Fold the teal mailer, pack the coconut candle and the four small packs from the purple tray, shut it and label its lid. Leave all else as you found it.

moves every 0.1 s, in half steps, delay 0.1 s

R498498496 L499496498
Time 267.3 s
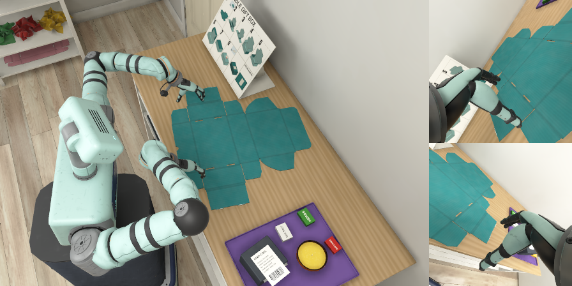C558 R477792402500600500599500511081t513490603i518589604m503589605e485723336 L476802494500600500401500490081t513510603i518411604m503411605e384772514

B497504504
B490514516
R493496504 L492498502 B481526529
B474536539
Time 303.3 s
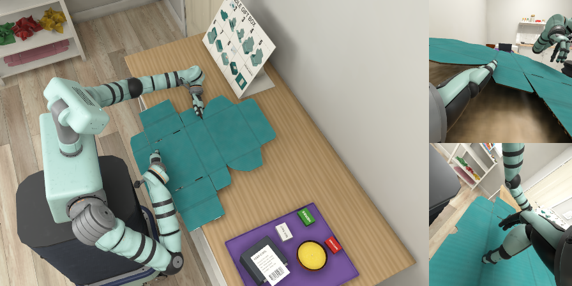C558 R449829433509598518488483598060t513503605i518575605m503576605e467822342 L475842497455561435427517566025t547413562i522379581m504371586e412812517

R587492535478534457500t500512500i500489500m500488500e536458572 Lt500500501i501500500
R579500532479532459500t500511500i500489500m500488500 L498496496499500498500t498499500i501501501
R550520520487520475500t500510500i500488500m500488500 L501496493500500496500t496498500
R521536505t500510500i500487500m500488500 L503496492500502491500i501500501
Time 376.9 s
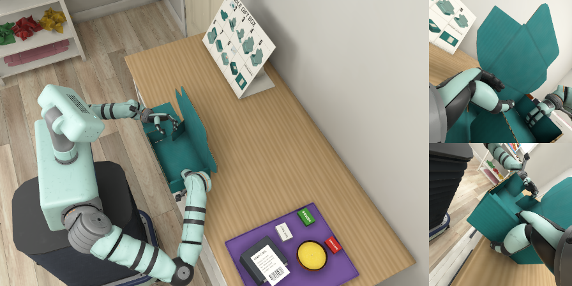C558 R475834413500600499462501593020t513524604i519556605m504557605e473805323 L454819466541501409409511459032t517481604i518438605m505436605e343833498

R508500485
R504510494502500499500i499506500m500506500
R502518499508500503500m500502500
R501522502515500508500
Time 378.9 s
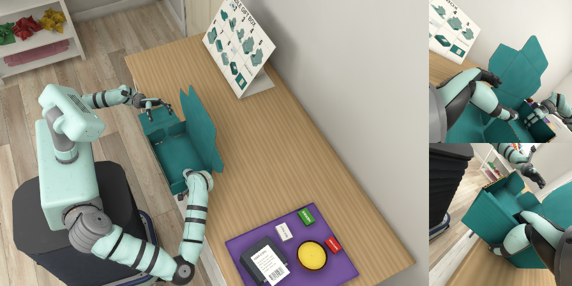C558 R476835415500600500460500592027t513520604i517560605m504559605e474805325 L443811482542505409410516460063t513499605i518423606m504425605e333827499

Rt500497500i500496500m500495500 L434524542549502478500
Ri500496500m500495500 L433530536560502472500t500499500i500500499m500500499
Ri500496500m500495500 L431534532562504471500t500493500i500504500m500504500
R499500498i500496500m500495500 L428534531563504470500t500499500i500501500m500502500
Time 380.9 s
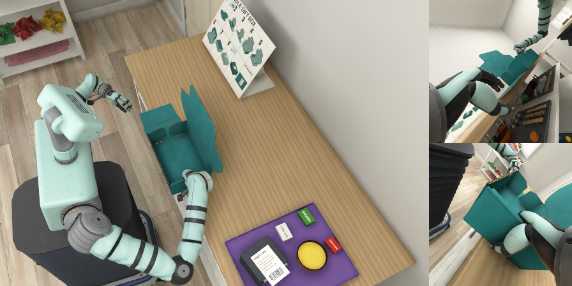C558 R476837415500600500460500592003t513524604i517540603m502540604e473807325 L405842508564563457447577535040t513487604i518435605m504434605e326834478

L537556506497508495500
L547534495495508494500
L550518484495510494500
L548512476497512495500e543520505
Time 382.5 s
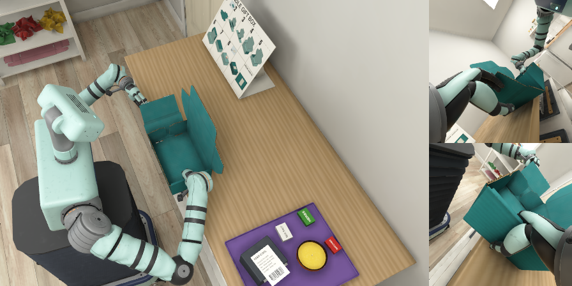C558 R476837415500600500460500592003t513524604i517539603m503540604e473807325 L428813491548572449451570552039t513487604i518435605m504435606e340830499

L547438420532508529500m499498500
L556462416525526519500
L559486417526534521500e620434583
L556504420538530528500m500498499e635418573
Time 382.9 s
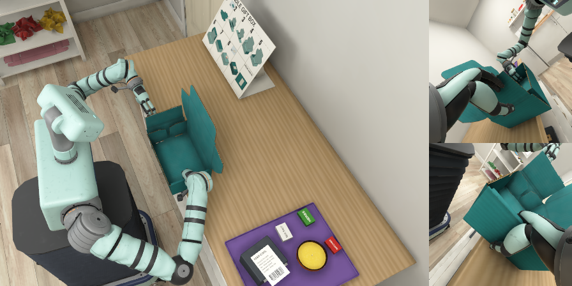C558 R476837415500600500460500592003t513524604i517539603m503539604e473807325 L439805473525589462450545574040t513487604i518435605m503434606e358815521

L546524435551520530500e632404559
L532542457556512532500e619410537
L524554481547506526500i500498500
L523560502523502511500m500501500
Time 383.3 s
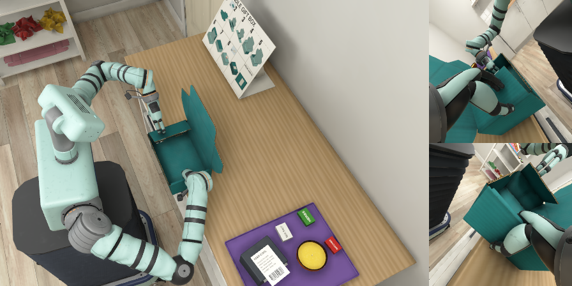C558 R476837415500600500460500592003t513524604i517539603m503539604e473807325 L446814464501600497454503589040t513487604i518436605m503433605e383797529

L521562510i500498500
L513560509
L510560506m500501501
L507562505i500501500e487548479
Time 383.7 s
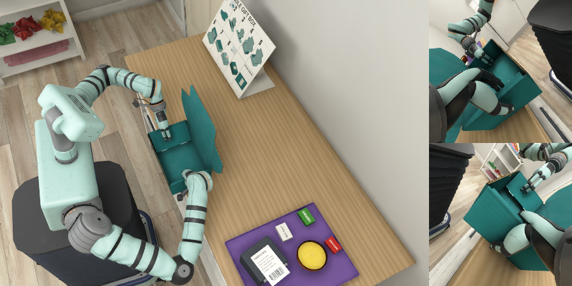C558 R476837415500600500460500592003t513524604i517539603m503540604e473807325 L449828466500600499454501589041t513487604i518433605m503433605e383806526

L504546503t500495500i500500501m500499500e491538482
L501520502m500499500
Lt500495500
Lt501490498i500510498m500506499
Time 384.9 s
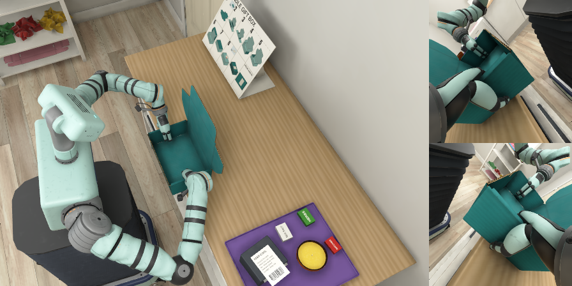C558 R476837415500600500460500592003t512523604i517539603m503539604e473807325 L449835469500600500454500589004t513468602i516453602m504451602e379810524

L501494493i500514495m500506499
L500492496
hold
R499508498 L500494496i500514493m500506497
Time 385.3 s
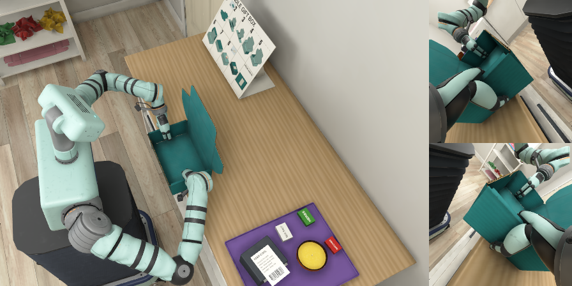C558 R476837415500600500460500592003t512523604i517539604m504539604e473807325 L449834469500600500454500589004t513468602i518453603m503451603e379809524

hold
L500494496
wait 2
L499498498
hold
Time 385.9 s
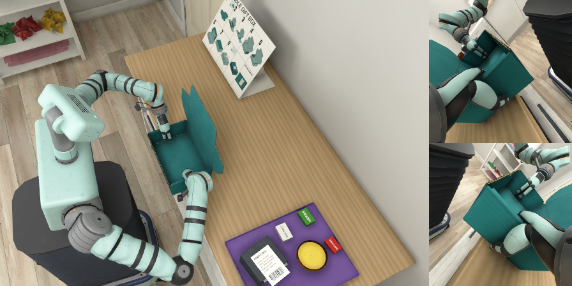C558 R476837415500600500460500592003t512523604i517539604m504539604e473807325 L449834469500600500454500589004t513468602i520453603m503451603e379809524

Lm501507496
hold
L499498498
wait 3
Lt503474487i497513494
Lt501487495i498506497m500504498
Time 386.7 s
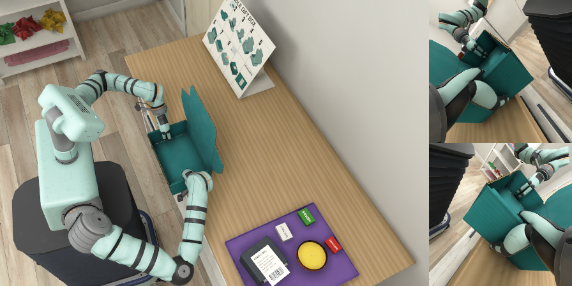C558 R476837415500600500460500592003t512523604i517539604m504539604e473807325 L449834469500600500454501589004t513468602i519453603m504451602e379809524

Lt500501500i501500500m500500501
Li502499500m500499500
Lt500501500i501499500m500498500
Lt500501499i501498500m500498499
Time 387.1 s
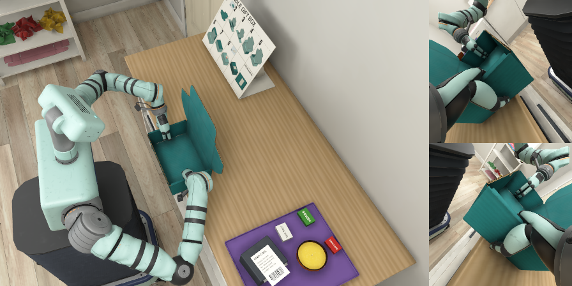C558 R476837415500600500460500592003t512523604i517539604m504539604e473807325 L449834469500600500454501589008t513471603i520451604m504449603e379809524

Lt500502500i501497500m500497500
Lt500502499
Li500499500m500499500
L496494506503500501500t500509501i499492501m500493501
L493490517504500503500t500508502i498494502m500494502
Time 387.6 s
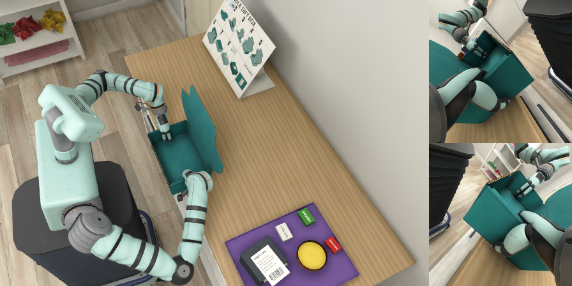C558 R476837415500600500460500592003t512523604i517539604m504539604e473807325 L449834469500600500454500589013t513473602i520448604m504447603e379809525

L492492520504500503500t500510502i498491501m500492502
L492500515504500503500t500509501i499491501m500492501
L496508509500500500500i498492500m500493501
L499514503496500497500m500496500
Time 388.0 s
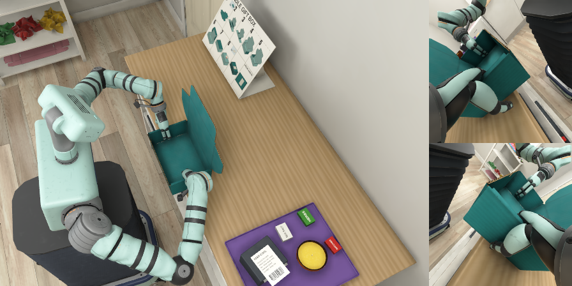C558 R476837415500600500460500592003t512524604i517539604m504539604e473807325 L447833473499600502454498589037t513484604i519435605m504434605e377807526

L502516499491500496500i498497500m500498500
L503520496487500493500i499500500m500501500
L502520499490500494500i500502500m500502500
hold
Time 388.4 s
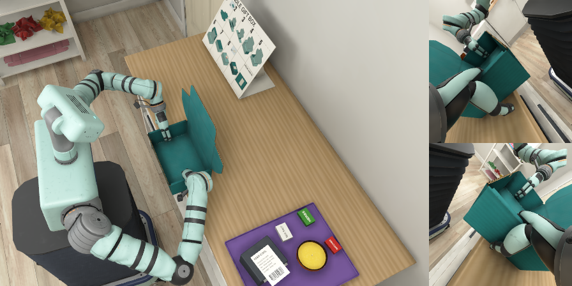C558 R476837415500600500460500592003t512524604i517539604m504539604e473807325 L448835471503600494454507589042t513487604i517432605m504432605e374811524

L499518503i501502500
hold
hold
R499502498t503532485i499486492m500491495 L506510499t500497500i500503500m500504500
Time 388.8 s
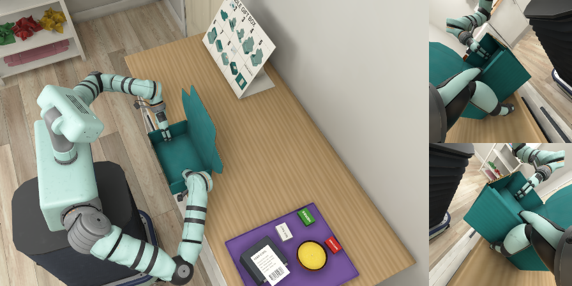C558 R476837415500600500460500592003t512524604i517539604m504539604e473807325 L448835471504600493454508589040t513487604i518434605m504434605e374811524

R499496498t502526490i499490495m500493497 L512502496503502501500t500495500i500508500m500508500
R499496498t502522492i499492496m500494497 L515496495i500505500m500505500
Rt501519494i499494497m500495498 L516490492502502504500t500496500i500506500m500506500
Rt501517495i499495498 L509490491t500497501i500505500m500505500
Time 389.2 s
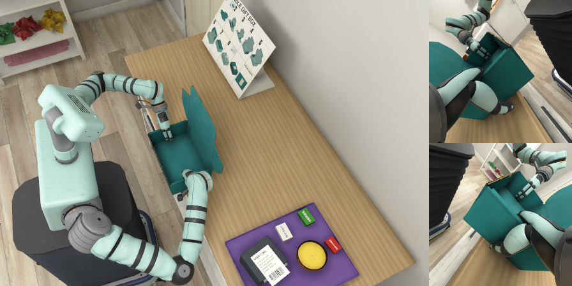C558 R476837415500600500460500592004t512523604i516540604m504540605e473807325 L451834471503600494455507589030t513483604i518440606m504440606e378810524

Rt501515496m500496498 Lt500497500
Rt500514496i501496498 Lt500496500
Rt500513496 Lt500497499i500503499m500502499
Rt500512497i501497499 Lt500494499i500505499m500503499
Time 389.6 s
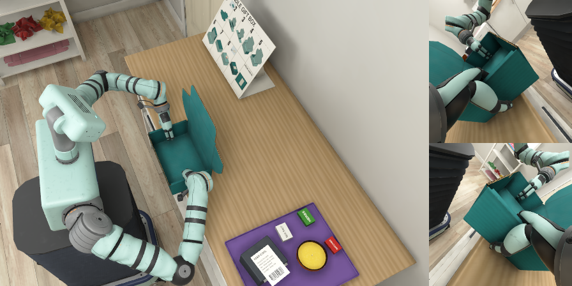C558 R476836415500600500460500592005t512523604i517541604m503541605e473807325 L451833470502600495456506589022t513479604i518444606m504444606e379810524

Lt499496500i500505500m500505500
Rt500511497i500497499
Lt500498501i500503501m500504501
Lt500497500i500505500m500505500
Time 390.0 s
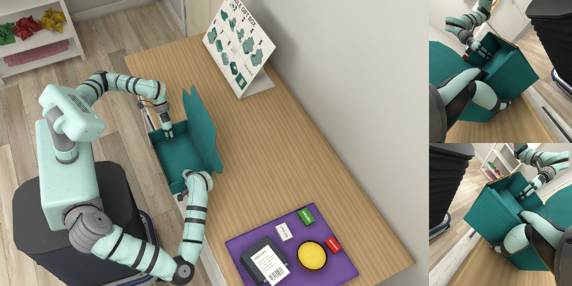C558 R476836415500600500460500592005t512523604i518541605m503541605e473807325 L451833470502600495456506589013t513475604i518449605m504449605e379810524

Lt500496500i500506500m500506500
Lt500495500i500507500m500501500
Lt500495500i500501499m500500499
Rt500510497 Lt500497499i500503498m500503498
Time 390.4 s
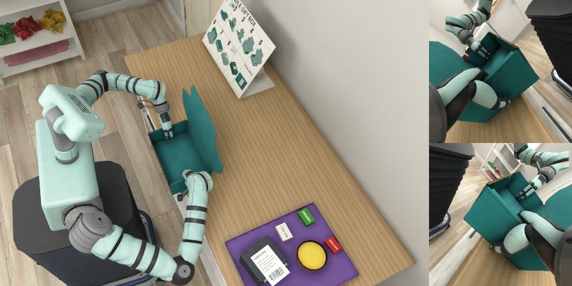C558 R476836415500600500460500592005t512523604i518541605m503541605e473807325 L451833470502600495456506589007t513472605i518453607m504452606e379810524

Lt501494497i500506497m500505498
Lt501490496i499509496m500506498
R499496498 L497496499i499509497
R499490498 L497490499i499508497
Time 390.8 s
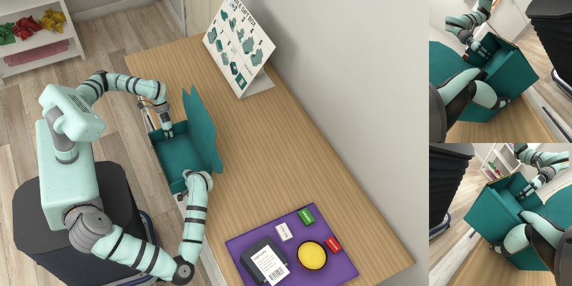C558 R476836415500600500460500592005t512523604i518541605m503541605e473806325 L451833470502600495456506589005t513471604i518454605m503453605e379810524

R499484498 L500484500
R503484501 L506482504502502499500
R507486505500504500500 L515486508502504499500
R513492509500508500500 L528494515500506500500
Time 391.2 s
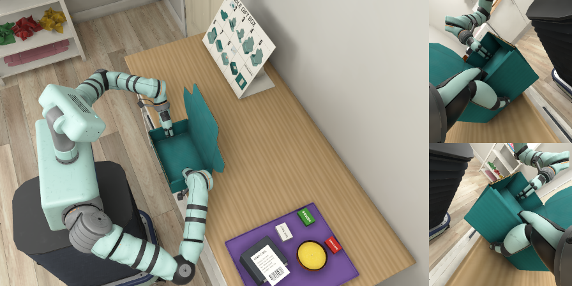C558 R477834416500600500461500592005t512523604i518541605m503541606e474805325 L453831471502600495457505590005t513471604i518454605m503453605e381808525

R520496513500508500500 L537496520500508500500e536506491
R523498515500510500500 L543496523500510500500
R523498515502512499500 L543496523500510500500
R518496513501510497500 L537496520502508499500
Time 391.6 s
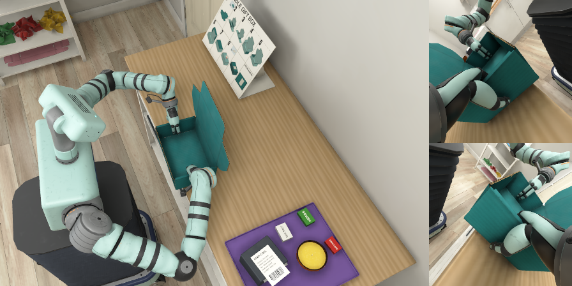C558 R481834419499600499467500594005t512523604i518541605m503541606e475804328 L461831475502600494463506593005t513471604i518454605m503453605e390808523

R512496510499506498500 L525496514501506497500
R506496504 L512496505
hold
hold
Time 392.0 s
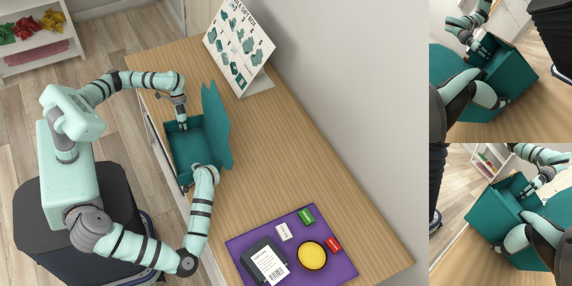C558 R484833421499600499471501596005t512523604i518541605m503541606e476804330 L466830478502600494466506594005t513471604i518454605m503453605e393807522

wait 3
R498498496 L497498499
hold
hold
L497496499 B500499500
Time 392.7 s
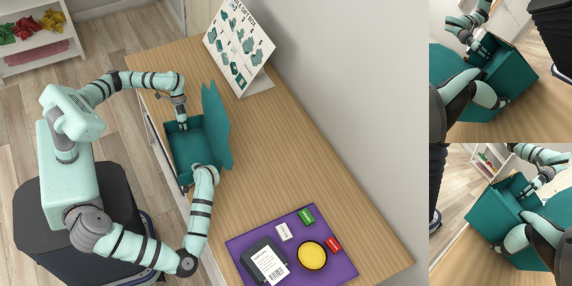C558 R484834420500600499471501596005t512523604i518541605m503541606e476804330 L466831478502600495466506594005t513471604i518454605m503453605e393807522

B504493503
B510482507
B517471511
R507500487503502501500 B523461515
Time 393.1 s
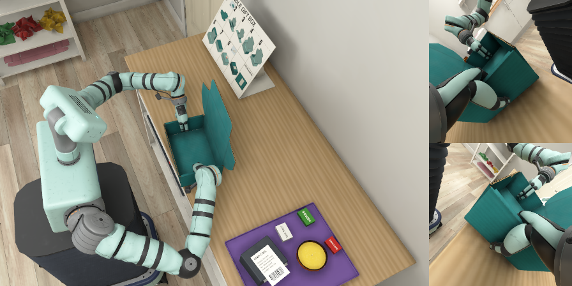C558 R489833418500600499469501595005t512524604i518541605m503541606e483804326 L470830475503600494464506593005t513471604i518454605m503453605e397807517

B527453518
Rt501509498m501494497 B529449520
B529449520
B527452518
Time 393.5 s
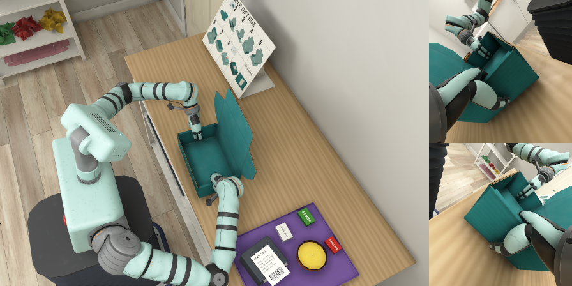C558 R507834407500600500464500593005t513524604i518541605m504541606e506804316 L485830463502600495459506591005t513471604i518454605m503453606e408807502

B523459516
B519468513
B512479508
hold
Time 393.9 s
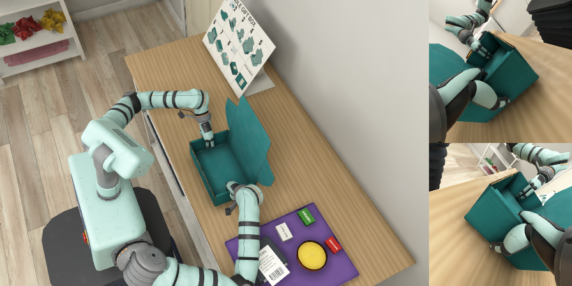C558 R519834400499600500460500592005t513524604i518541605m504541606e521804310 L495831456502600495455505589005t513471604i518454605m503453606e416807492

hold
hold
hold
hold
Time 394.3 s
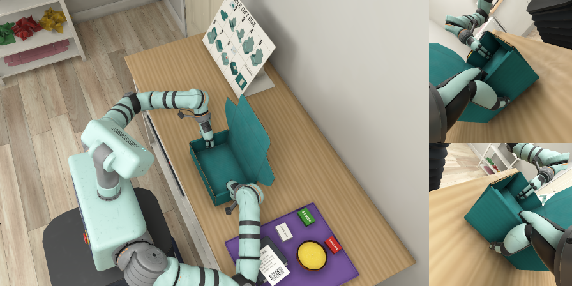C558 R518833401500600500460500592005t513524604i518541605m504541606e521804310 L493830457503600495455506589005t513471604i518454605m503453606e416807492

R504500496
hold
hold
hold
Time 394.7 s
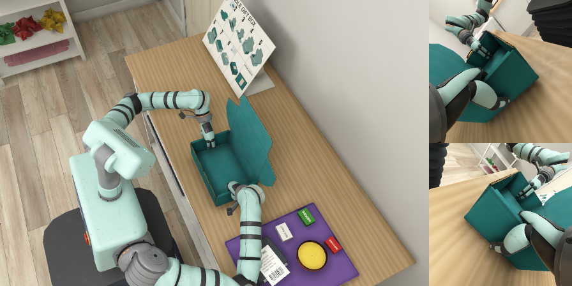C558 R518833401500600500460500592005t513524604i518541605m504541606e521804310 L494830456503600495455506589005t513471604i518454605m503453606e416807492

hold
R499508498 L499504498
R499518498t500507498i500497499m500495497 L499510498
R498512496t500502499i500499499m500498499 L499512498
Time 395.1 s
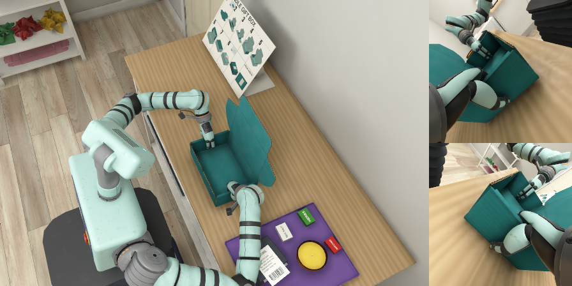C558 R518836401500600500460500592005t513523604i518542605m504541606e520805310 L494832456503600495455506589005t513471604i518454605m503453606e416808491

Rt500499500i500501500m500501500 L499510498t501492498i500505498m500503499
R499498498t500499500i500502500m500502500 L497506499t500497499i500502499m500501499
Rt500498500i500502500m500502500 L497500499t500501500i500499500m500499500
Rt500498500i500503500m500503500 Lt500502500i500499500m500499500
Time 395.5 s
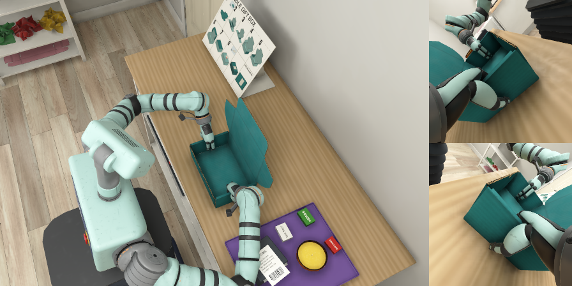C558 R518836401500600500460500592009t513522604i518543605m504543606e520806310 L494834456503600495455506589007t512472604i518453605m503452605e415809491

Rt500495500i500507500m501508500 Lt500502500i500498500m500498500
Rt500491500i500516500m501518499 Lt500503500i500498500m500497500
Rt500486500i500520500m500519499 Lt500506500i500492500m500492500
Ri500518501m499518500 Lt501511500i500485499m500488499
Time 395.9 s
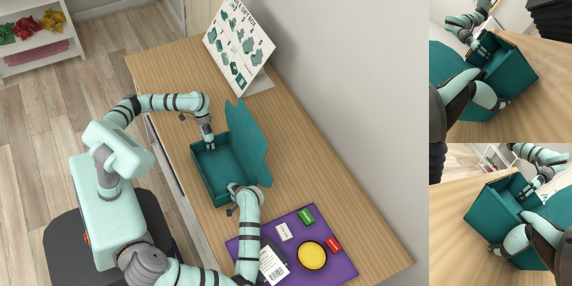C558 R518836401500600500460500592031t512514604i518557605m505558605e520806310 L494834456503600495455506589013t512475604i518450605m503449606e415809491

Rt500493500 Lt501515501i500482500m500484500
Rt500499500i500505500 Lt500512500i500486500m500487500
Rt500502500i500502500 Lt500507500
Rt500503500
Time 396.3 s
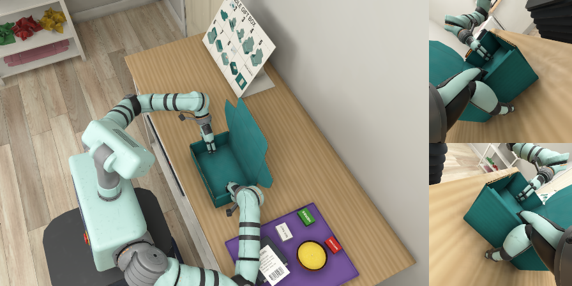C558 R518836401500600500460500592047t512508604i518567605m503568605e520806310 L494834456503600495455506589043t513489605i518433605m503433605e415809491

hold
hold
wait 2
R499446498 L503448501
R501394497 L505400506
